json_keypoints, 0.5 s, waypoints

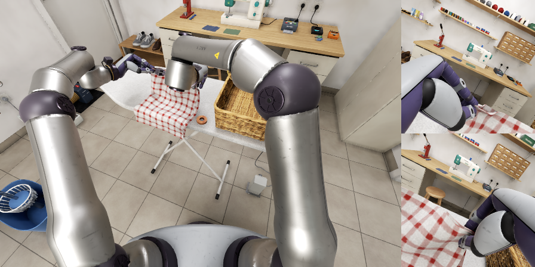R 628 21 1015, 37 1 -93, 84 -44 33, 0, tips 16 42 137, 23 56 138, 5 54 138, -12 53 134. L 732 218 1027, 18 -89 -41, -98 -11 -19, 0, tips 13 -39 135, 22 -49 136, 6 -52 138, -12 -52 134. Camera 44 0 1436, 61 0 -79, -1 -100 0
{"right": {"points": [583.8, 19.5, 1126.2, 619.7, 25.5, 1011.4, 636.5, 16.7, 1017.9], "thumb": [16.1, 41.8, 137.3], "index": [22.8, 56.0, 138.4], "middle": [5.5, 53.8, 137.5], "ring": [-11.9, 52.8, 133.7]}, "left": {"points": [710.4, 325.0, 1077.2, 722.0, 216.8, 1025.5, 741.5, 218.9, 1029.4], "thumb": [13.2, -38.6, 134.9], "index": [22.2, -49.1, 136.0], "middle": [5.5, -52.1, 137.9], "ring": [-11.9, -52.1, 133.8]}}

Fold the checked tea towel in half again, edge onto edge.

{"right": {"points": [536.9, 50.7, 1111.2, 589.2, 42.2, 1003.0, 604.9, 33.5, 1013.2], "thumb": [22.1, 84.6, 114.1], "index": [20.8, 28.6, 124.3], "middle": [5.5, 41.8, 130.1], "ring": [-12.4, 53.0, 133.7]}, "left": {"points": [683.5, 342.8, 1070.2, 693.1, 235.2, 1016.9, 711.7, 235.1, 1024.2], "thumb": [20.8, -73.7, 117.9], "index": [20.4, -28.8, 125.2], "middle": [5.5, -39.8, 130.8], "ring": [-11.5, -52.1, 133.8]}}
